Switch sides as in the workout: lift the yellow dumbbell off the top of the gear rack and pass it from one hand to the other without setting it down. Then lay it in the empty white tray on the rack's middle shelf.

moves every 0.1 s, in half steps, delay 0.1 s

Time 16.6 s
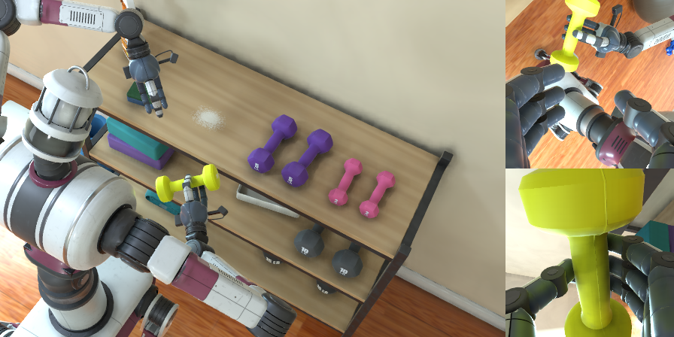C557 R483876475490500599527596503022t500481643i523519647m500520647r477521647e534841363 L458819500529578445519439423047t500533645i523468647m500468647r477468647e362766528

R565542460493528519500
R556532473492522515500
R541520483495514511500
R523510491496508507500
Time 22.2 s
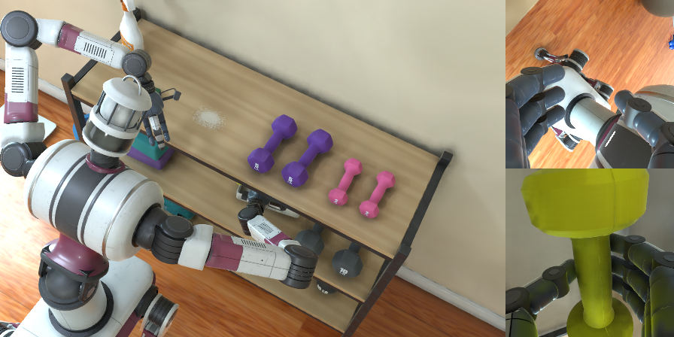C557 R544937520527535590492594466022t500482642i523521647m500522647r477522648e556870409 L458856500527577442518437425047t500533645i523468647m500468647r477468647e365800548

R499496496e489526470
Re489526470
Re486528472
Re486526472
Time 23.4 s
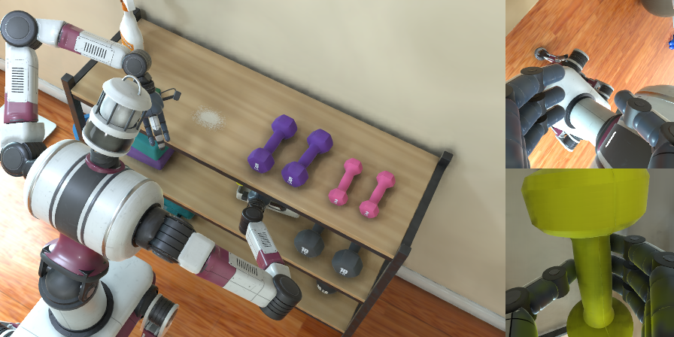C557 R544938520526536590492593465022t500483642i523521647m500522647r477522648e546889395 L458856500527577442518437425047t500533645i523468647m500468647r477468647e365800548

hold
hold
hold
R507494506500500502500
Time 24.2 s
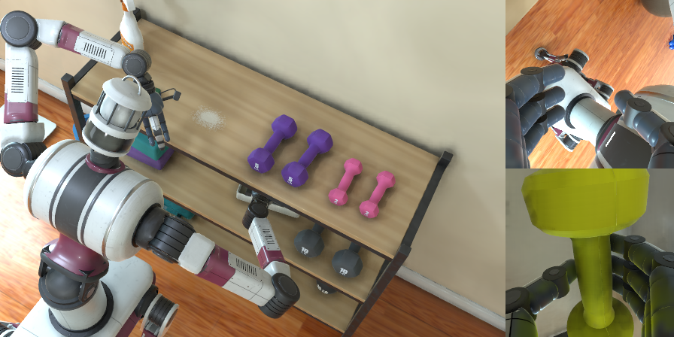C557 R548938525526539589490592463022t500483642i523521647m500522647r477522648e545892397 L458856500527577442518437425047t500533645i523468647m500468647r477468647e365800548

R541528541481504510500
R526542527478504513500
R514548512476504513500
R504542501481504512500
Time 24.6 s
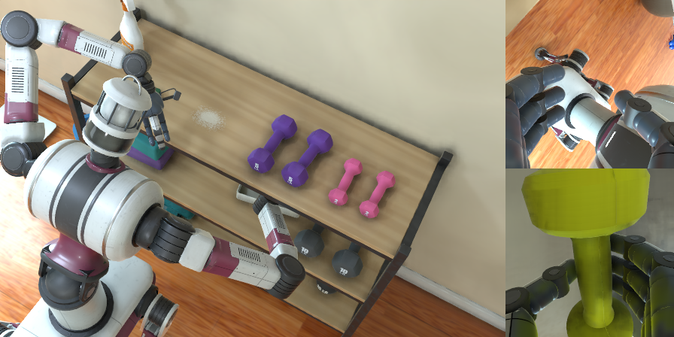C557 R556948532525552581483585451022t500483642i523521647m500522647r477523648e549888410 L458856500527577442518437425047t500533645i523468647m500468647r477468647e365800547

R502528500485504509500
R498520500488502505500
R499512498491502504500
R499506498495502505500
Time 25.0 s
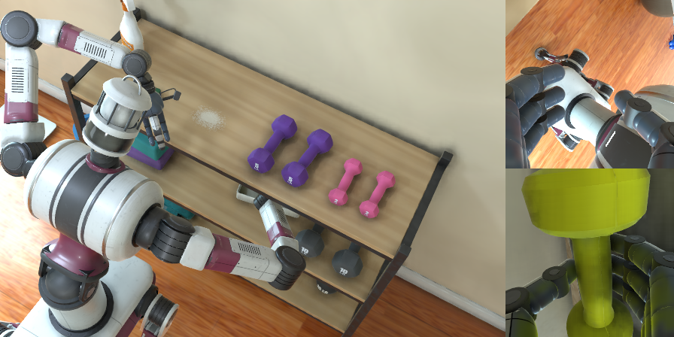C557 R557955532524562575477579443022t500483642i523521647m500522647r477523648e550888416 L458856500527577442518437425047t500533645i523468647m500468647r477468647e365800548

R498506500495502505500
hold
R499496498
hold
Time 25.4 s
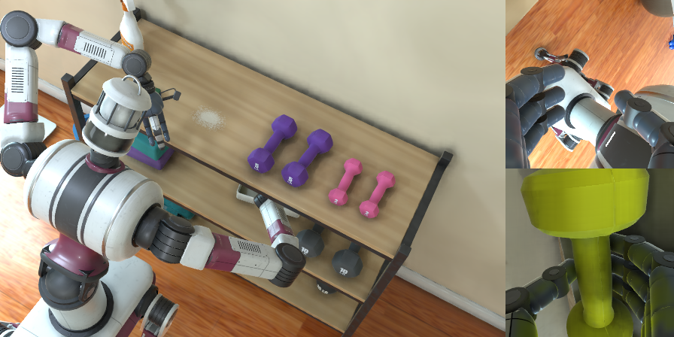C557 R557957533524564573475576441022t500482642i523521647m500522647r477522648e550887418 L458856500527577442518437425047t500533645i523468647m500468647r477468647e365800548

hold
Rt500511496i500490497m500490497r500489497
Rt500501500i500500501m500500501r500500501
Rt500499500i500502500m500502500r500502500
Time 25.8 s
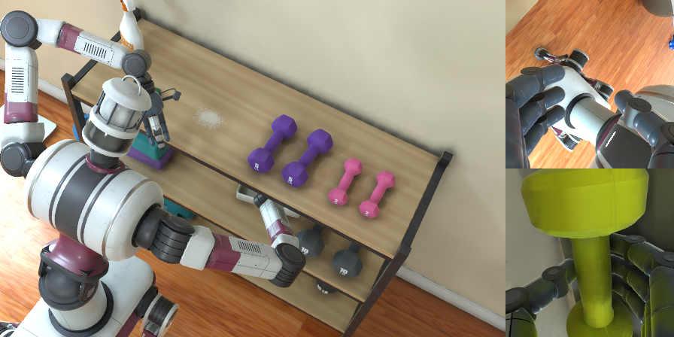C557 R557957533524564573475576440023t500482642i523521647m500522648r477523648e550887418 L458856500527577442518437425047t500533645i523468647m500468647r477468647e365800548

Rt500498500i500503500m500502500r500503500
Rt500497500i500503499m500503499r500503499
Rt500492501i500506499m500505499r500505499
Rt500491501i500505499m500505498r500504498
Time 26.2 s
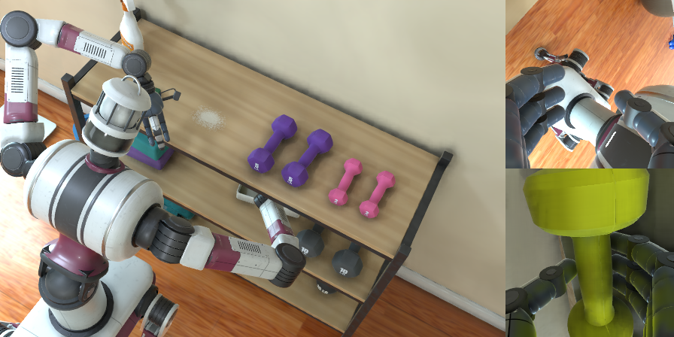C557 R557957533523564573475576441028t500480643i523525648m500525648r477526649e550887418 L458856500527577442518437425047t500533645i523468647m500468647r477468647e365800548

Rt500493502i500503500m500502499r500502499
Ri500500499r500499499
Rt500498501i500499500m500499500
R499496496502500499500t500499501
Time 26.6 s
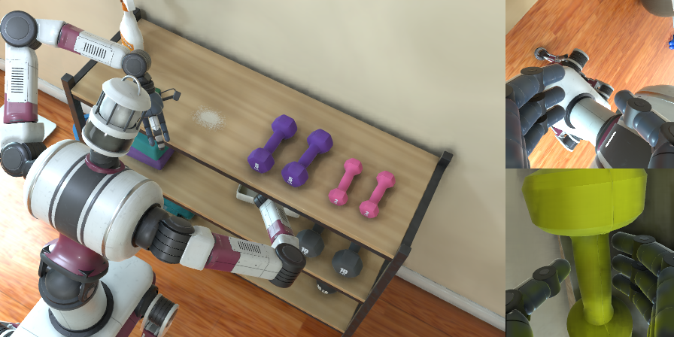C557 R557957532523564573475576440040t500472644i523529647m500529647r477529647e550887418 L458856500527577442518437425047t500533645i523468647m500468647r477468647e365800548

R494490490504500499500
R489478487507500498500
R485462486509500496500t500499500
R481456485512500495500
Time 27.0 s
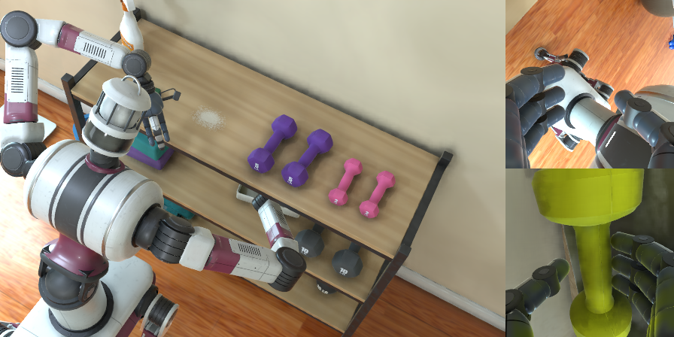C557 R555954531524562575476578443040t500471645i523528647m500528647r477529647e550887415 L458856500527577442518437425047t500533645i523468647m500468647r477468647e365800548

R478452488514500495500
R475460475509498496500
R472468448
R469476424498496500500
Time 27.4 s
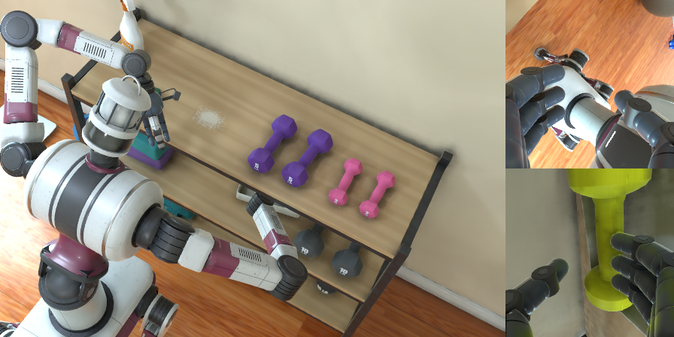C557 R550944525526555579479583449041t500470645i523528647m500528647r477528647e550885408 L458856500527577442518436425047t500533645i523468647m500468647r477468647e365800548

R469486408494496501500
R471496400489496501500t500495500i500505500m500505500r500505500
R472502398487494503500
R474504397487494503500m500504500r500504500
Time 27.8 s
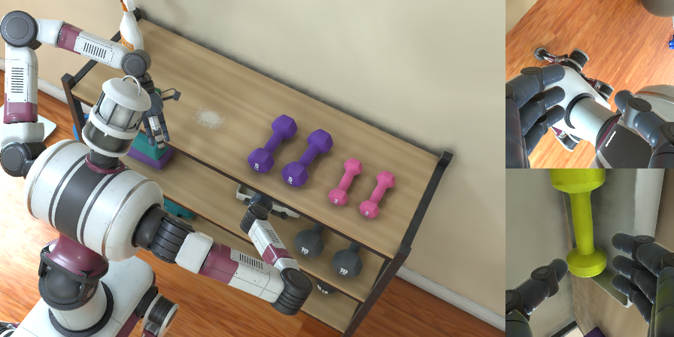C557 R544942508524559577480581445042t500470645i523529647m500529647r477529647e552875394 L458856500527577442518437425047t500533645i523468647m500468647r477468647e365800548

R474504397487496503500
R474506395484496504500
R476508395484496504500
R477510400484496504500
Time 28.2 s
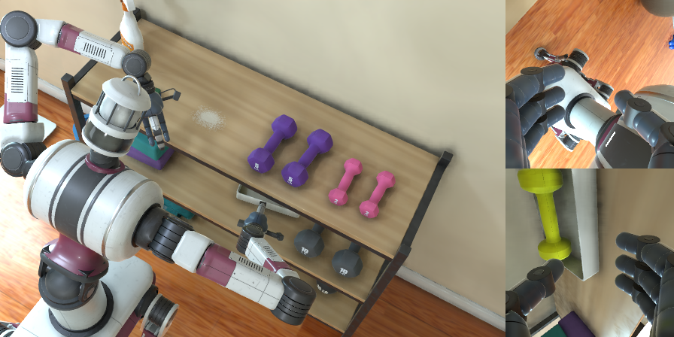C557 R538943483520568571480574435049t500466645i523533647m500533647r477533647e551861382 L458856500527577442518437425047t500533645i523468647m500468647r477468647e365800548

R478510406485496502500
R484508422487496503500
R490506448491496502500e496460491
R493504471
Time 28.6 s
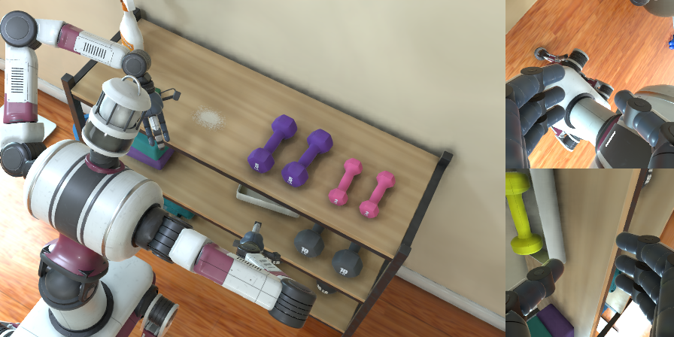C557 R534944467517574565480568429050t500466645i523533647m500533647r477533647e549847376 L458856499527577442518437425047t500533645i523468647m500468647r477468647e365800548

hold
R500500498
hold
hold
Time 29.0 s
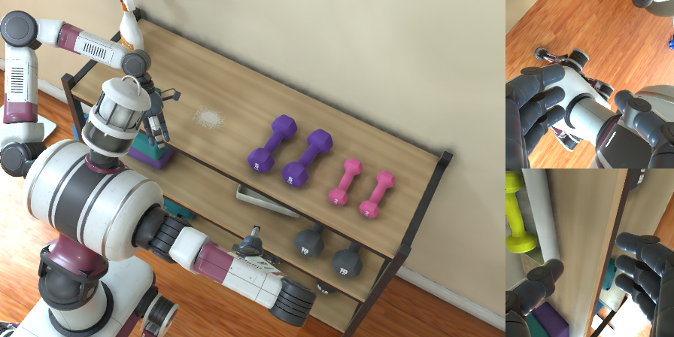C557 R533945463516575564481566428050t500466645i523533647m500533647r477533647e548845375 L458856499527577442518437425047t500533645i523468647m500468647r477468647e365800548

hold
hold
R502500500
hold
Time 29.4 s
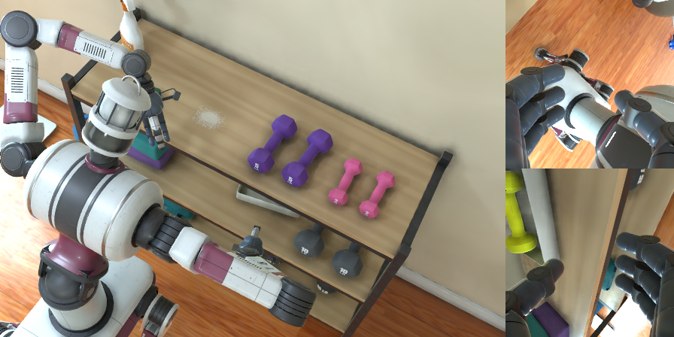C557 R533945463516575564481566428050t500466645i523533647m500533647r477533647e548845375 L458856499527577442518437425047t500533645i523468647m500468647r477468647e365800548

hold
hold
hold
hold
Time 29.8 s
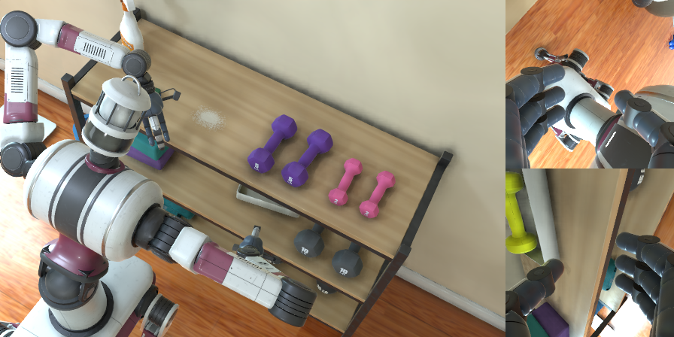C557 R534945463516575564481566428050t500466645i523533647m500533647r477533647e548845375 L458856499527577442518437425047t500533645i523468647m500468647r477468647e365800548

hold
hold
hold
hold
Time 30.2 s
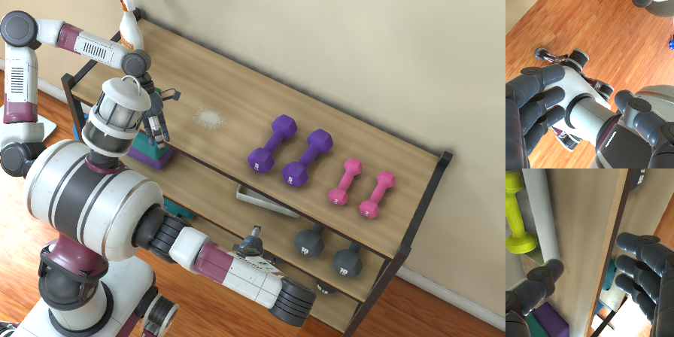C557 R533945463516575564481566428050t500466645i523533647m500533647r477533647e548845375 L458856499527577442518437425047t500533645i523468647m500468647r477468647e365800548

hold
hold
hold
hold
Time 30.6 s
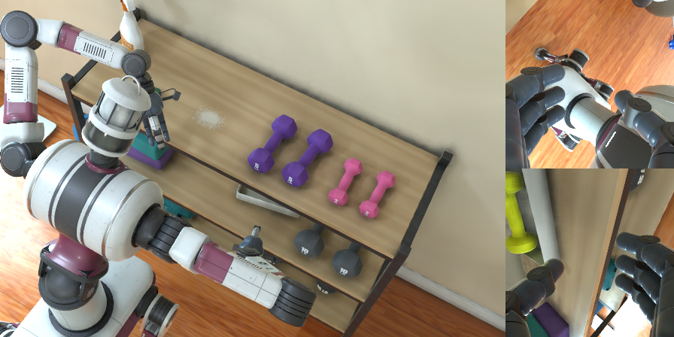C557 R533945463516575564481566428050t500466645i523533647m500533647r477533647e548845375 L458856499527577442518437425047t500533645i523468647m500468647r477468647e365800548

hold
hold
hold
hold
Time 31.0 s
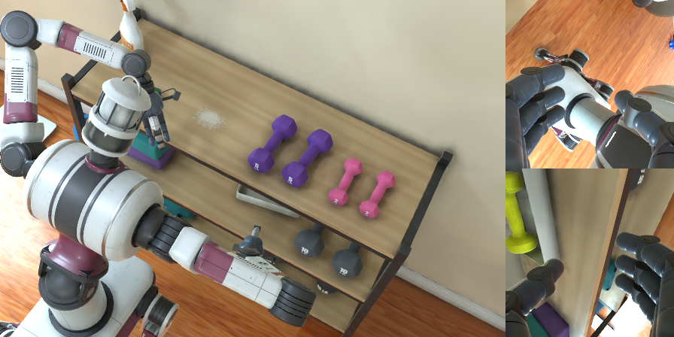C557 R533945463516575564481566428050t500466645i523533647m500533647r477533647e548845375 L458856499527577442518437425047t500533645i523468647m500468647r477468647e365800548

done
